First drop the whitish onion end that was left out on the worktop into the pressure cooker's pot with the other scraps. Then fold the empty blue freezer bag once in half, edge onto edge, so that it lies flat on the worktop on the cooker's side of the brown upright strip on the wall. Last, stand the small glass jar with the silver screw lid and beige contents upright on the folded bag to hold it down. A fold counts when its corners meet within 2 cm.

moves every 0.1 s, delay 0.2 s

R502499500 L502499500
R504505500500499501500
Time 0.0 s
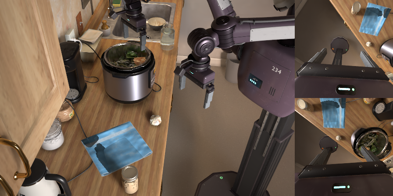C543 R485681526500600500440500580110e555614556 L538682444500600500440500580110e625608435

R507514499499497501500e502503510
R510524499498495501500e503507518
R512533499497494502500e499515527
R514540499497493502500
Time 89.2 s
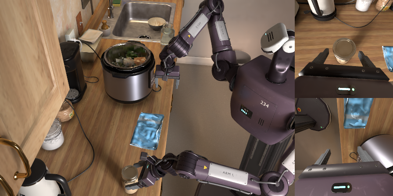C543 R523754542501599515400500510088e574668583 L480777426429567521528500596097e601735391

L492508503
L496504502
hold
hold
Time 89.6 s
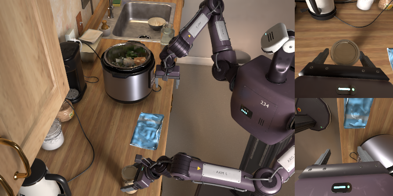C543 R522754542501599515400500510088e574668583 L476781427429567521528500596097e599736394

L502499499500500500460
L502499499500500500460
L502499500500500500460
hold
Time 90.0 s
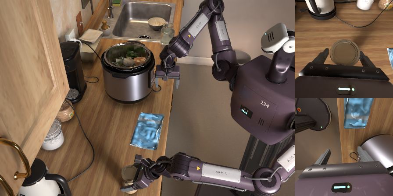C543 R523754542501599515400500510088e574668583 L476781427429567521528500596097e599736394

hold
L502498500500500500466
hold
hold
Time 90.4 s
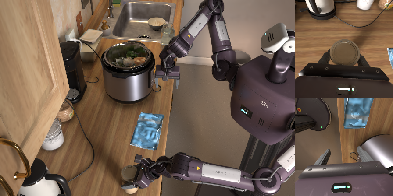C543 R523754542501599515400500510088e574668583 L476781427429567521528500596068e599736394

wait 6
L501498500
hold
hold
hold
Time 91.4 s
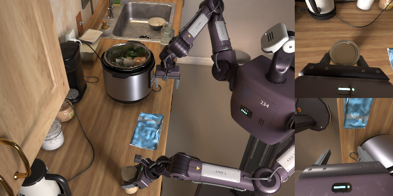C543 R523754542501599515400500510088e574668583 L476781427429567521528500596068e598736395

L502487500
L503475501
R502499500 L503463504e497481499
L505459510500501501500
L509466526500505500500
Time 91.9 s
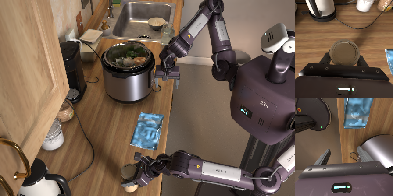C543 R522754542501599515400500510088e574668583 L476774428429567520528500596068e598732394

L513479542500509500500
L513489551500510501500
L514496553501510500500
L515498552501509500500
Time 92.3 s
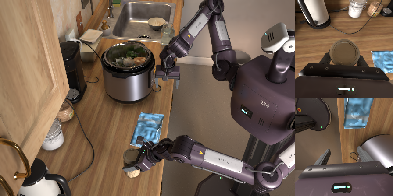C543 R523754542501599515400500510088e574668583 L479762441431567527536501593068e596728396

L516498551500509500500e491499513
L516499552500510500500e490498515
L516498552500510500500
L516498552500510500500
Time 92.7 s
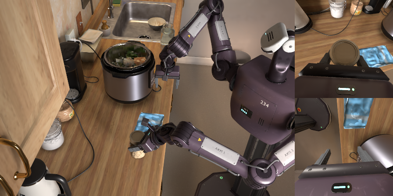C543 R522754542501599515400500510088e574668583 L485762464436567537549500587068e592729401

L515498552500510501500
L515498552500509501500
L516499551500509500500
L515501548500510500500
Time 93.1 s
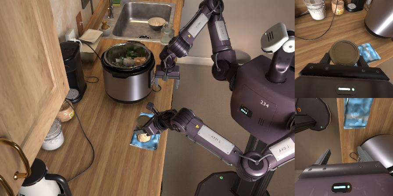C543 R522754542501599515400500510088e574668583 L492762488442567546562500579068e588730410

L514504542501509500500
L510513528501505500500e496505515
L506522514500502500500e499508508
L503522504e501509503
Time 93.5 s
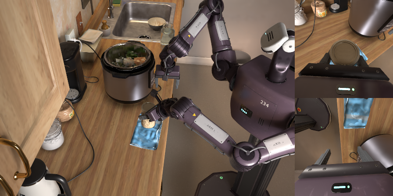C543 R522754542501599515400500510088e574668583 L497764508448567554572500570068e585731419

L502518500
L502513498
L502510499
L503508500
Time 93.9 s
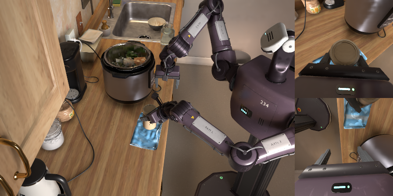C543 R522754542501599515400500510088e574668583 L498773510449567554572500569068e586735419

L502507500
L502507499
L502507499
hold
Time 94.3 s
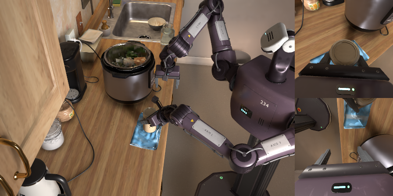C543 R523754542501599514400500510088e574668583 L498778510449567554572500569068e586737419

L502500500
hold
hold
hold
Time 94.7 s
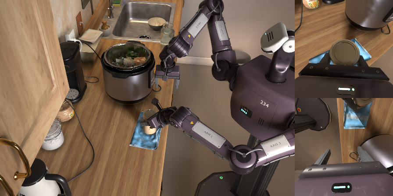C543 R523754542501599515400500510088e574668583 L498780510449567554572500569068e586738419

hold
L502490500
L503484503
L508487511500502500500
L512493519500504500500
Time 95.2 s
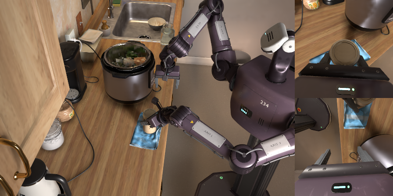C543 R522754542501599515400500510088e574668583 L498777510449567554572500569068e586736419

L514496522500505501500
L513499521500505501500
L510503514500503500500e497496508
L506506507500502500500e498495504
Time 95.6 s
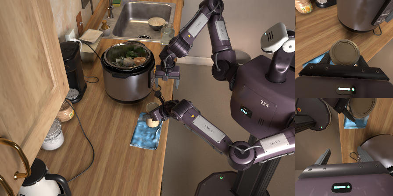C543 R523754542501599514400500510088e574668583 L503775520452567557577500564068e585736423

L504507502e499497501
L502508500e499497501
hold
L502500500
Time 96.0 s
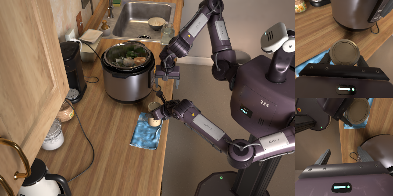C543 R522754542501599515400500510088e574668583 L504779522453567558578500563068e585735423

hold
hold
L502498499
L502499499500500500532
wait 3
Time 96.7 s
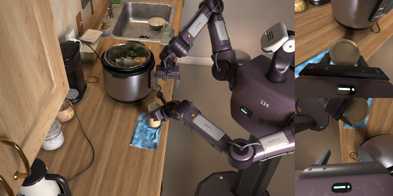C543 R522754542501599515400500510088e574668583 L504780522453567558578500563068e585735423

hold
hold
hold
hold
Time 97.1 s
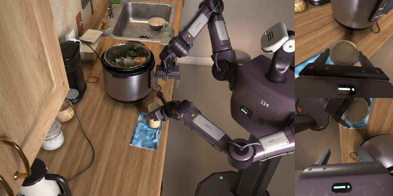C543 R523754542501599515400500510088e574668583 L504779522453567558578500562100e585734423

L502498499
L505493495
L509488490
L512484486
L513481484
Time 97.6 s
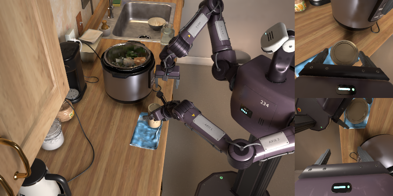C543 R522754542501599514400500510088e574668583 L505778520453567558578500563100e585734420

L513477481
L511474479
L510474479
L509477482
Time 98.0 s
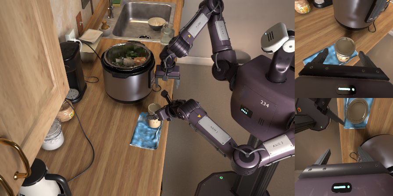C543 R523754542501599515400500510088e574668583 L510769512453567558578500563100e588731412

L507482486e504490488
L506487491
L504493495
hold
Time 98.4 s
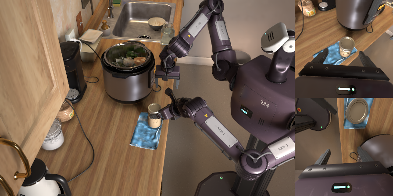C543 R523754542501599515400500510088e574668583 L513760505453567558578500563100e589728406

hold
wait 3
L501500499
hold
hold
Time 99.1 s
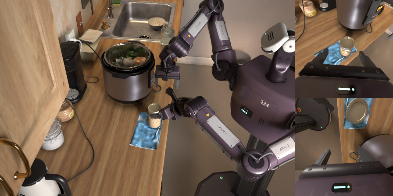C543 R523754542501599515400500510088e574668583 L513759504453567558578500562100e590728406

hold
hold
hold
hold
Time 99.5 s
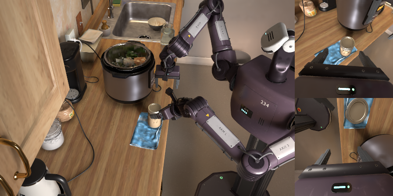C543 R523754542501599515400500510088e574668583 L513759504454567558578500563100e590728406

hold
hold
hold
hold
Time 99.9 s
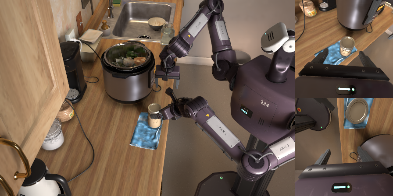C543 R523754542501599515400500510088e574668583 L513759504454567558578500563100e590728406

done
